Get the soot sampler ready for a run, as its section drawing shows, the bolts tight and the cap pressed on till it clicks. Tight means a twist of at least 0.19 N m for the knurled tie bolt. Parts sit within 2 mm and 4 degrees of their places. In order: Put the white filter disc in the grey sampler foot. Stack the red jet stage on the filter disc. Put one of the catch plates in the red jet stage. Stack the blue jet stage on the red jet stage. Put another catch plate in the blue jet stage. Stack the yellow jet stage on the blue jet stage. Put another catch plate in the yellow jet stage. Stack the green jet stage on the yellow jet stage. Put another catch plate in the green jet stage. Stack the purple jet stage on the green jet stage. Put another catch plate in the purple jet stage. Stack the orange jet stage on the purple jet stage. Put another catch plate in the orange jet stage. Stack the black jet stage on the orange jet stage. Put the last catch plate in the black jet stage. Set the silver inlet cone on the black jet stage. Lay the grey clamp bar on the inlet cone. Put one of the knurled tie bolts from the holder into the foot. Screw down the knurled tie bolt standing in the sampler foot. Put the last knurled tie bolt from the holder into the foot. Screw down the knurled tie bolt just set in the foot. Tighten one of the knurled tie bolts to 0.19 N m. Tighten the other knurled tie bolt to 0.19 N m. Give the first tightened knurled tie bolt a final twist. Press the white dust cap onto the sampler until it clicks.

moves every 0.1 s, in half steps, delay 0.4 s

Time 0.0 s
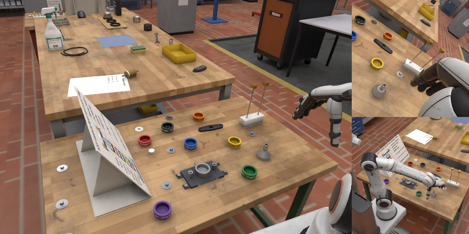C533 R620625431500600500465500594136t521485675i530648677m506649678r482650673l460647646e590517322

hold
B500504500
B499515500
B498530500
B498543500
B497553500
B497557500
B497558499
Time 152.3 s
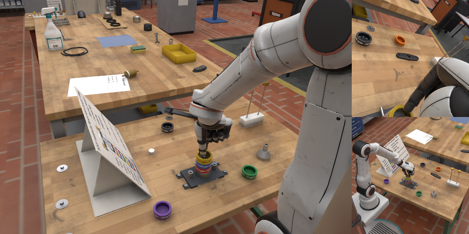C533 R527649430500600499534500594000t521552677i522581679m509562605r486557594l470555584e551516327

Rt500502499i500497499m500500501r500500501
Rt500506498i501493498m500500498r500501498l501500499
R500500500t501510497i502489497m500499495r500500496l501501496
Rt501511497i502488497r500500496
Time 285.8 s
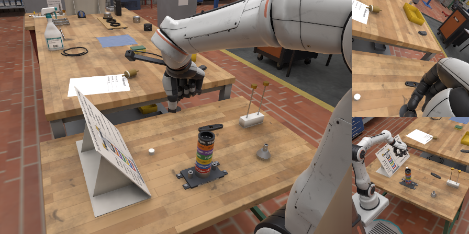C533 R503608428500600500523500597000t524553654i526579657m509562597r486559586l470557578e557516314

R561548503501508497500
R542548502501506497500
R523544501
R509540500
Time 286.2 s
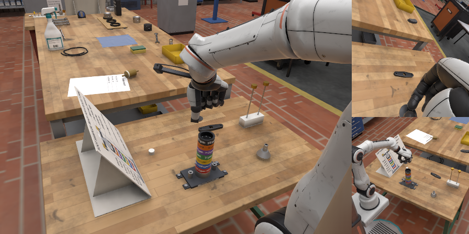C533 R521618429499600500530501595000t524553654i526579657m509562597r486559586l470557578e558516310

R502528499
R500516500
hold
hold
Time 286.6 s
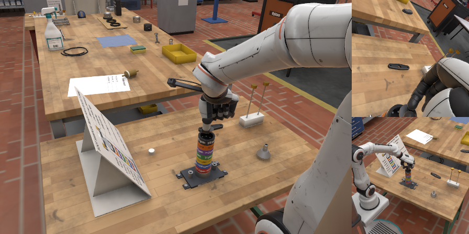C533 R529628430500600499533501594000t524553654i526579657m509562597r486559586l470557578e557516312

hold
hold
hold
hold
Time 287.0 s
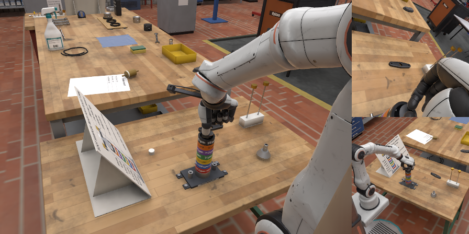C533 R529631430500600500533500594000t524553654i526579657m509562597r486559586l470557578e556516314

R500500500
hold
R500500500
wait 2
R499502498
R499506498
R499510498
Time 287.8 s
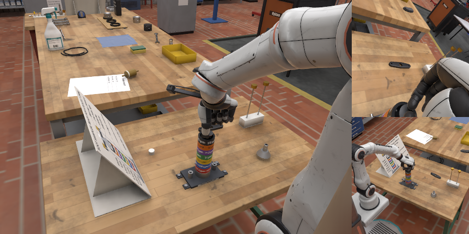C533 R529631430501600500533500594000t524553654i526579657m509562597r486559586l470557578e556516314

R502510499
R502508499
R502508499
R501506497
R499504498
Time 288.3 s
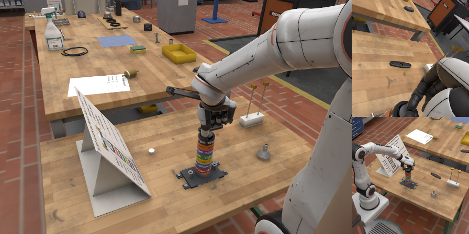C533 R528633430500600500533500594000t524553654i526579657m509562597r486559586l470557578e556516315

R500502500
R500502500
hold
hold
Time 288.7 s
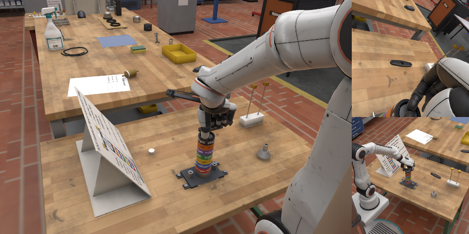C533 R528635429501600500533500594000t524553654i526579657m509562597r486559586l470557578e555516316

hold
hold
R504500500
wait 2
R502498499
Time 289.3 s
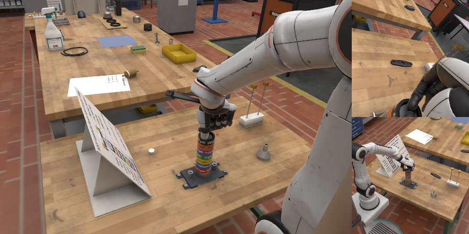C533 R528635429501600500533500594000t524553654i526579657m509562597r486559586l470557578e555516316

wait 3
Rt500501500i500499500
Rt500499500i500499500
Ri500501500
Rt500498500i500502500
Ri499504500m500500503r500499502l500499502
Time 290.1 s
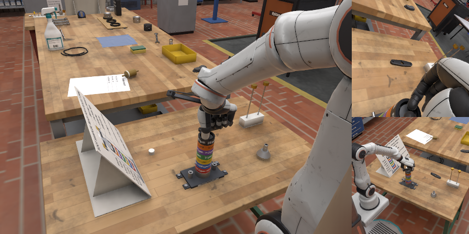C533 R529635429501600500533500594000t524553654i526579657m509562597r486559586l470557578e555516316

Rm500499505r500500503
Rr500500503l500500502
Rm499500503r500500503l500500502
Ri500501500m499500502l500500502
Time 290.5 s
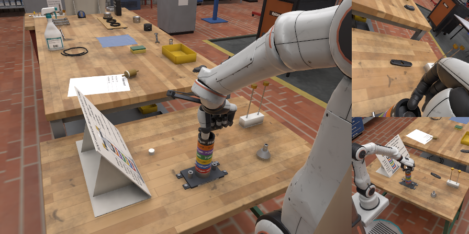C533 R529635429501600500533500594000t524551654i526581657m509562597r486559586l470557578e555516316

Rr500499502
Ri500501500l501499501
Rl501499501
hold
R501496502
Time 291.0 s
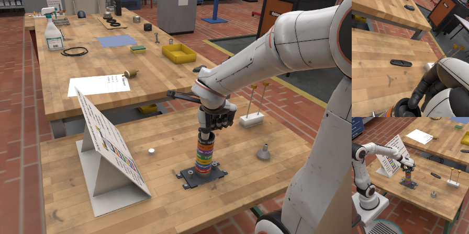C533 R529635429501600500533500594000t524550654i526583656m509561603r486558591l469556582e555516316

R501492502
R500486500i499501501
R501480497m500501501r500500501l500500501
R501472497m500500502r500500502
R502466499i500499499l500500502
R500470500i500499499
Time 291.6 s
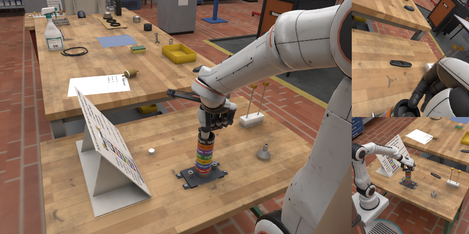C533 R529634430501600500533500594001t524550654i526583656m509561603r486557592l470556583e555516316

R502478499m500501501
R502486499
hold
hold
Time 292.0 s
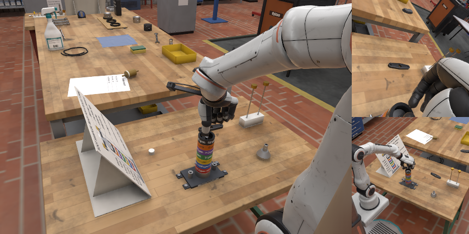C533 R529628430500600500533500594001t524550654i525584657m509561605r486557593l470555584e557516313

hold
Rt500499502i499502503
Rt500489511i497515514
Rt500471522i495539522
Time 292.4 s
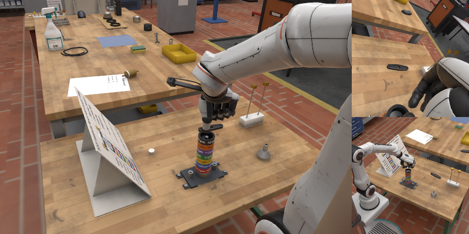C533 R529626429500600500533500594001t524550654i525584657m509562605r486557594l470555585e557516311

Rt498447520i495554516
Rt499451510i499545504
Rt498464499
Ri502508498
Rt499492498
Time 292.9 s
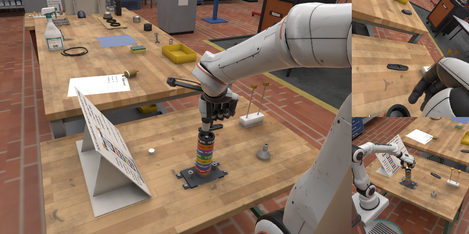C533 R529626429501600500533500594035t524531672i521612677m509562606r486557594l470555585e557516311

hold
hold
R508498502500502500500t500509501i500496501
R517496506500504500500t500515501i500490501
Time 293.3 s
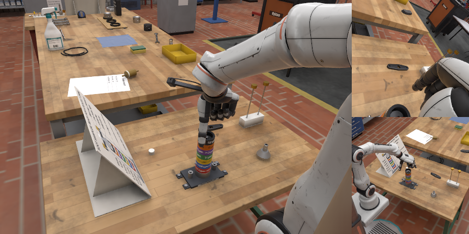C533 R529626429501600500533500594095t522486675i521643678m509562606r486557594l470555585e557516311

R530496513500508500500t500517501i500488501
R545496519500510500500t499514500i500490499
R557496525500512500500t499514500i500491499
R566494528500514500500t500514500i500489500
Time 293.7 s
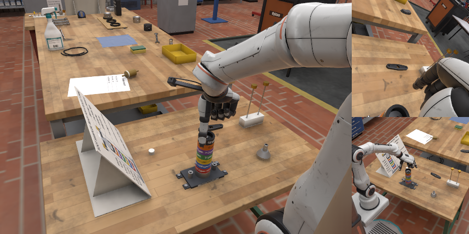C533 R530626430501600500534500594092t522489676i521643678m509562606r486557594l470555585e557516311

R567494527502514499500t500514500i500487500
R568496529502516499500t500512500i500487500
R567498530502516499500t500510500i500488500
R568502529501516497500t500509500i500488500
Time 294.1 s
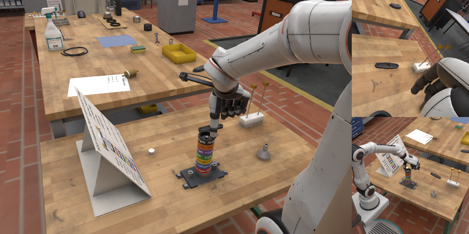C533 R540625435500600499541501591065t521509676i522629678m509562606r486557594l470555585e556516313

R566508528501514497500t500508500i500488500
R566516528501514497500t500508500i500488500
R563522527501514497500t500509500i500488500
R561526523502514499500t500508500i500495500
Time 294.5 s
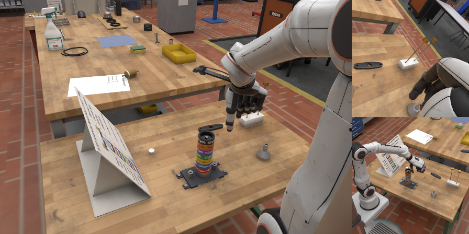C533 R554625441499600499552501586042t521523676i522613678m509562606r486557594l470555585e555516318

R558532523504512498500t500503500i500495500
R556536524503512496500t500502500
R555540522501512497500t501500500
R555540522502512499500t500506499i500493498m500500497r500500498l501500498
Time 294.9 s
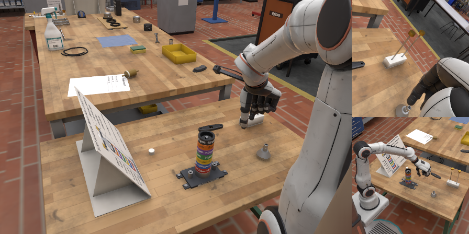C533 R568629447499600499560502580025t521534676i522598678m509562605r486557594l470555585e555516326

R553540521502512499500t500499500i499499500m500499500r499500500l501500500
R551542522501512497500t500504499i500495499m500500499r500500499l500500499
R549548519503510496500t500499501i500503501m500500502r500500501l500500501
R541552516504508498500i500502500r500500501
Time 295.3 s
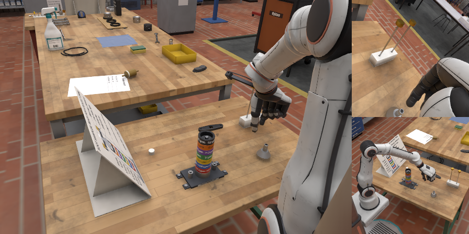C533 R581637453499600499567502574021t522536676i522595678m509562605r486557594l470555585e557518336

R526554511502506499500
R512550505
R504536500
R501520497
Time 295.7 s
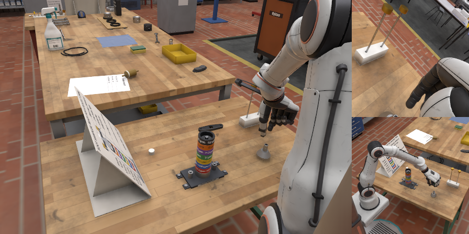C533 R592647457499600499572501569017t521539676i522593678m509562605r486557593l470555584e560522347

R499508498
hold
hold
hold
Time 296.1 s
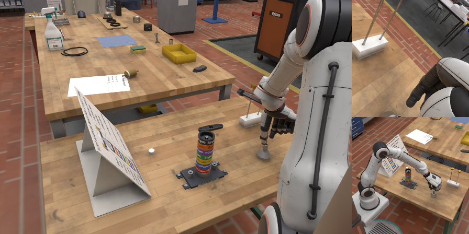C533 R595657459499600499574501567019t521538677i522595678m509562606r486557594l470555585e562525355

hold
R499504498
R498510501
R498516501
R500516500
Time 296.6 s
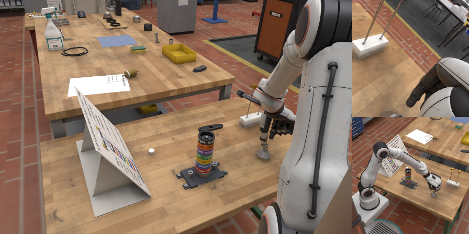C533 R595657459500600499574501567019t521538677i522595678m509562606r486557594l470555585e562525356

R499518498
R499518498
R499516498
R500514500
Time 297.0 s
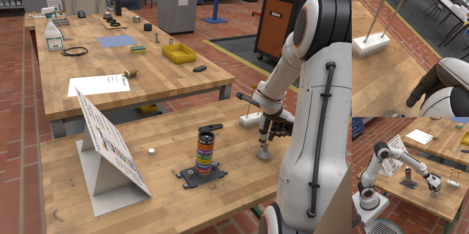C533 R594660459500600499574501568019t521538677i522595678m509562606r486557594l470555585e562526357

R499510498
R501506497
R501502497
hold
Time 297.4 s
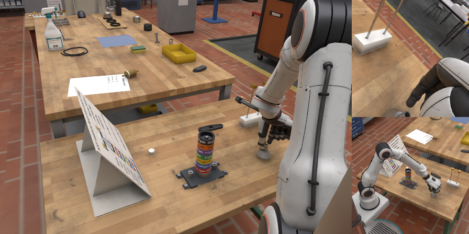C533 R594664459500600499574501567019t521538677i522595678m509562606r486557594l470555585e563528360

hold
hold
hold
hold
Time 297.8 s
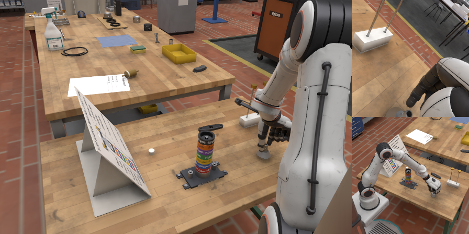C533 R594666459500600499574501567019t521538677i522595678m509562606r486557594l470555585e563528361

R499498498
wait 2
Rt500506500i499497500
hold
Rt500506500i500496500
Rt500505500i500496500
Rt500505500i500496500
Rt500505500i500496500
Rt500505500i501496500
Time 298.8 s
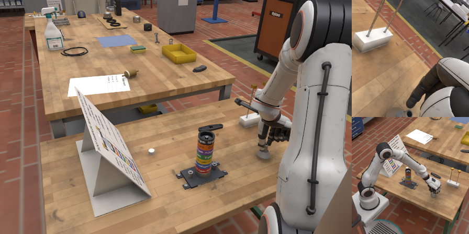C533 R594666459500600499574501567013t522543677i521593678m509562605r486557594l470555585e563528361

Rt500505500i501495500
Rt499500499i500496500
Ri500496500
Rt500505499i500497499m500500499
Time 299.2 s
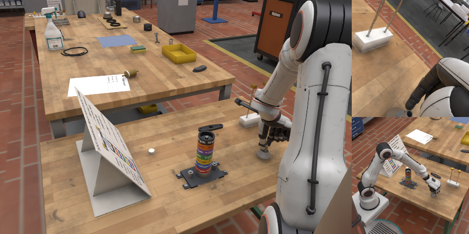C533 R594666459500600499574501567005t522549677i522588678m509562605r486557594l470555585e563528361

Rt501513497i501491497m500500496r500501496l500501497
Rt502520495i502486495m500499495r500500496l501500496
Rt502518494i503485495m500500495r500500496l501501496
Rt502518494i503484494m500500495r500500496l501501496
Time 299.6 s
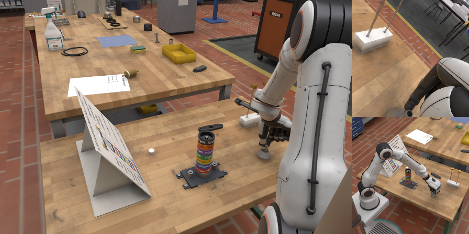C533 R594666459500600499574501567002t521549676i522584678m509562605r486557594l470555585e563528361

Rm500500495r500500496
Rm500500496r500501496l501501497
Rm500500496r500501496l500501497
Rm500500496r500501496l500501497
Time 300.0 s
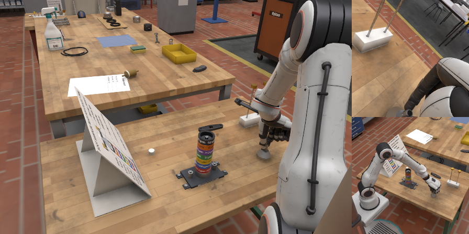C533 R594666459500600499574501567000t521553676i523584678m509562600r486557589l470556581e563528361

R499494498
R499490498m500500496r499501497l500501497
R499482498
R499470498t502516495m500501497r499502498l500501498
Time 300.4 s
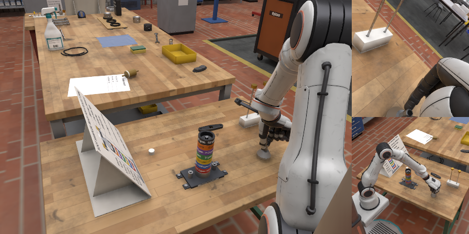C533 R594666459500600499574501567000t521553676i523584678m509562595r486558584l470558576e563528361

R499458498
R497444499
R494436497m500501499r500502499
R487430493500498500500
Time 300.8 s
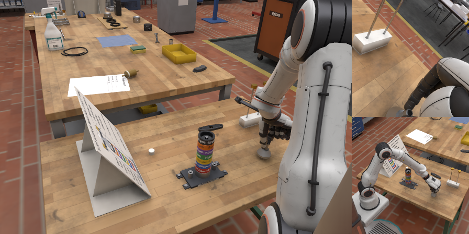C533 R594663459500600499574501567000t521553676i523584678m509562590r486559581l469559573e563528360

R478430489500496500500
R469434485500494500500
R460442481498492501500
R454448479498492501500
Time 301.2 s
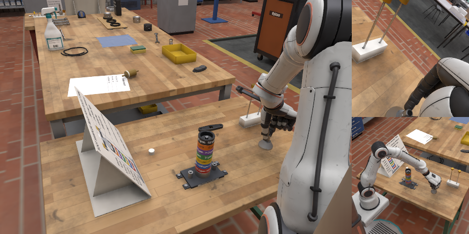C533 R593651459500600500574500567000t522553676i523584678m509564589r486561580l469560573e562524353

R448452476498490501500
R446456473498488501500
R446458473498488501500
R447460474498490501500
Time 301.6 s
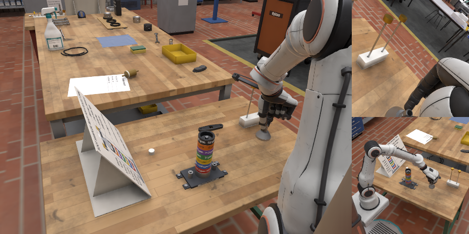C533 R586638456500600500571500571000t521553676i523584678m510564589r486561580l469560573e559520342

R445460475498490501500
R443460475498488501500
R443458475498488501500
R444458474499488503500
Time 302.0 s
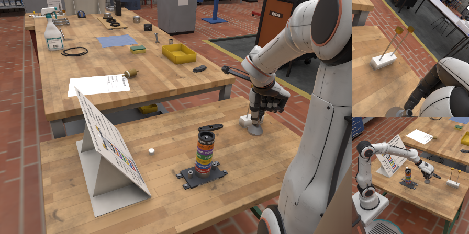C533 R575629450501600500565499576000t522553676i523584678m510564589r486561580l469560573e556517331

R443464472499488503500
R440470474498486501500
R436474471496486502500
R434480472496486502500
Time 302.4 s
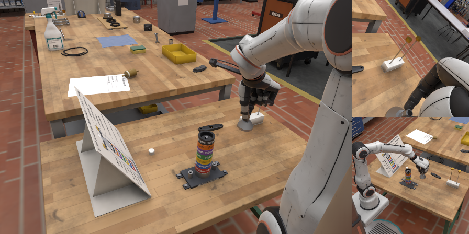C533 R563620445501600500559499581000t522553676i523584678m510564589r486561580l469560573e555516321

R434486472499484503500
R433494470499484503500
R435500470498484501500
R437502473498484501500
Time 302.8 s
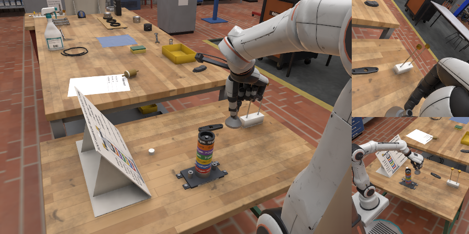C533 R550614439501600500550499586000t521553676i523584678m510564589r486561580l469560573e556516313

R444506476498486501500
R458512482499490503500
R474516487499494503500
R490514494499496503500
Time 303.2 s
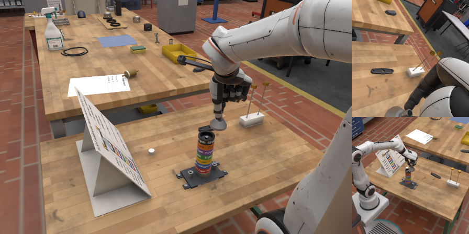C533 R535613433501600500540499592000t522553676i523584678m510564589r486561580l469560573e558516308

R499510498
hold
hold
Rt503517495
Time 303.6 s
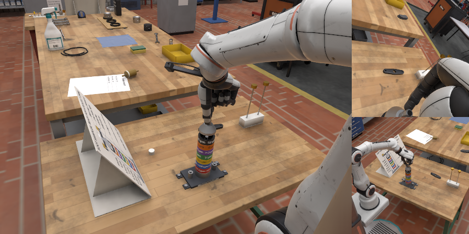C533 R528615429501600500534499594000t522553676i523584678m510564589r486561580l469560573e559516307

hold
R500500500
R501502502
R503504501
